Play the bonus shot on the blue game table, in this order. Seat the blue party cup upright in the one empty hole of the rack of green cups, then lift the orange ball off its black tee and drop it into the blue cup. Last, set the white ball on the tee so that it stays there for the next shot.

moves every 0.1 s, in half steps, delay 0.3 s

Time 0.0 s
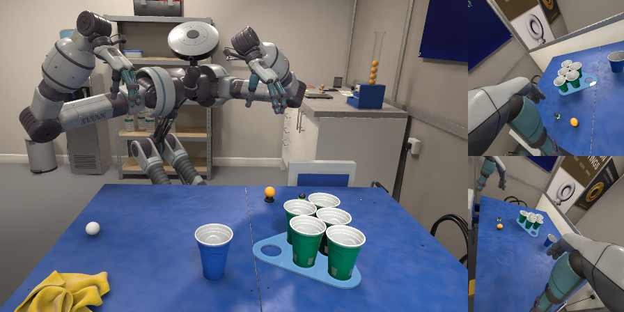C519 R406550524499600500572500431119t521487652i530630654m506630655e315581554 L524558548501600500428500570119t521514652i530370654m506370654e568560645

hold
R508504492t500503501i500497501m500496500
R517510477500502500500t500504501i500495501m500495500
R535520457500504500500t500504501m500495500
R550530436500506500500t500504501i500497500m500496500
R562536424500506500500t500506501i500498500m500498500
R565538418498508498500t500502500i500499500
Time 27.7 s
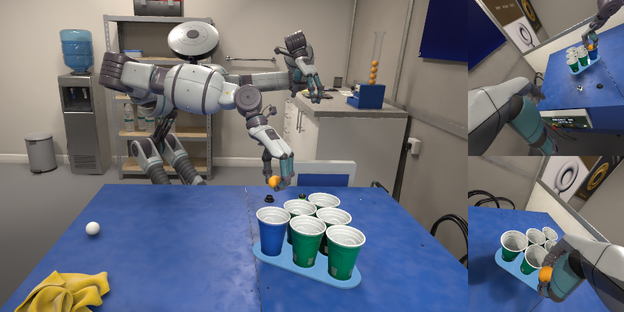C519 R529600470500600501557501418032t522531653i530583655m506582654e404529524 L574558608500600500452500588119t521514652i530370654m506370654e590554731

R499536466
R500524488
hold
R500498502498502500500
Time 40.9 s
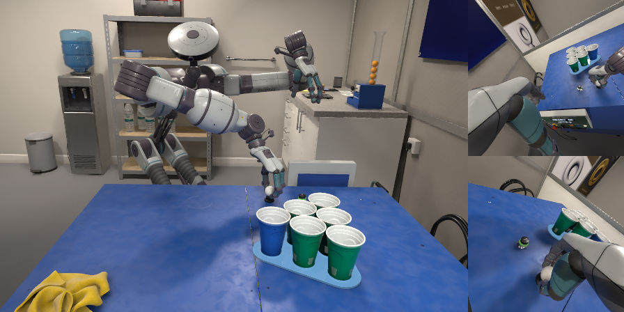C519 R534634530501600500552499415031t522533653i530583654m506585654e417535524 L574558608500600500452500588119t521514652i530370654m506370654e590554731

Ri500501500m500501500
Rt500497500i500503500m500503500
Rt500493500i500507500m500507500
Rt500490500i500510500m500510500
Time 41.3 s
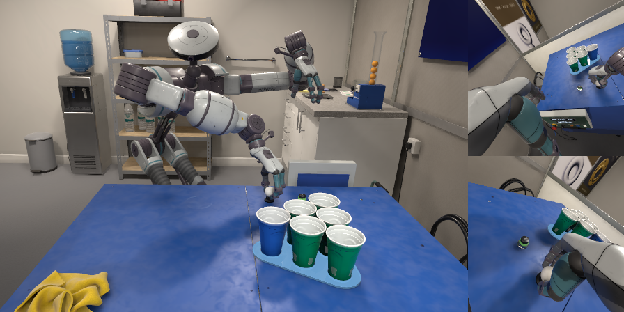C519 R534635530500600500552499415034t521531653i530584654m506587654e417537523 L574558608500600500452500588119t521514652i530370654m506370654e590553731

Rt500488500i500512500m500511500
R500494500t500488500i500512500m500511500
R500484500t500488500i500511500m500511500
R498470500t500490500i500509500m500509500
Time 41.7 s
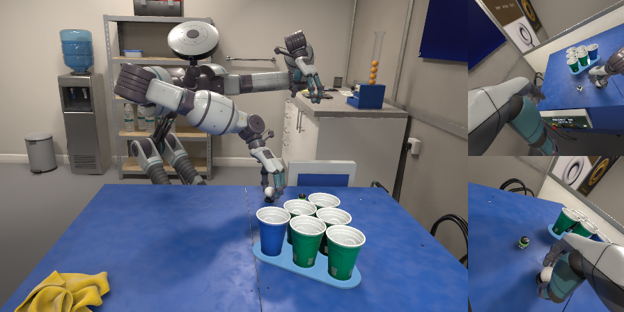C519 R534635530500600500552499415050t521523653i530593654m506595654e416537523 L574558608500600500452500588119t521514652i530370654m506370654e590553731

R498456502m500505500
R496438504
R494422506e478464507
R490416508e474466507
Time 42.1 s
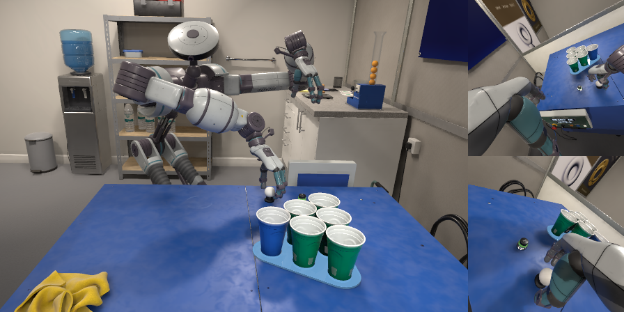C519 R533630530501600500552499415077t521510653i530606654m506608654e415534524 L574558608500600500452500588119t521514652i530370654m506370654e590553731

R488420510
R486430510
R488450508
R492470506
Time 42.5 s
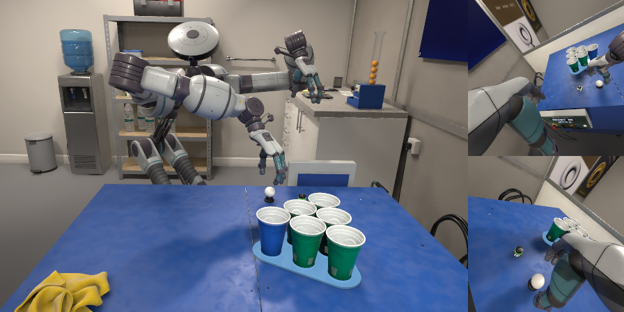C519 R532616531501600500552499415080t521508653i530608654m506609654e411529525 L574558608500600500452500588119t521514652i530370654m506370654e590554731

hold
hold
hold
R500498500
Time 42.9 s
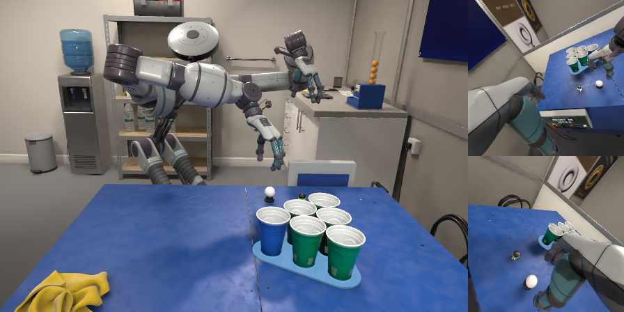C519 R530605533501600499552499415080t521508653i530608654m506609654e407523526 L574558608500600500452500588119t521514652i530370654m506370654e590554731

hold
hold
hold
hold
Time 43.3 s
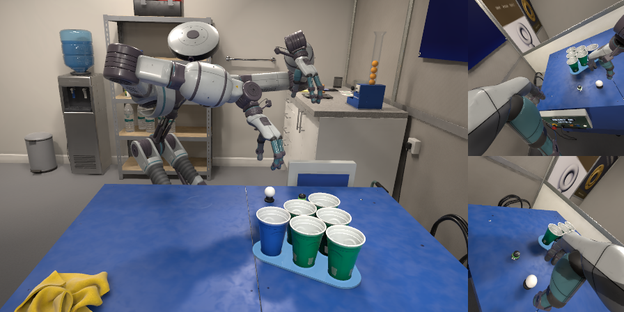C519 R530605533500600500552500415080t521508653i530608654m506609654e407523527 L574558608500600500452500588119t521514652i530370654m506370654e590554731

hold
hold
hold
hold
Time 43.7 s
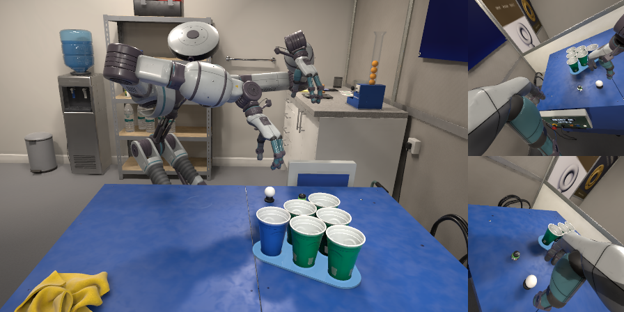C519 R530605533500600500552500415080t521508653i530608654m506609654e407523527 L574558608500600500452500588119t521514652i530370654m506370654e590554731

hold
hold
hold
hold
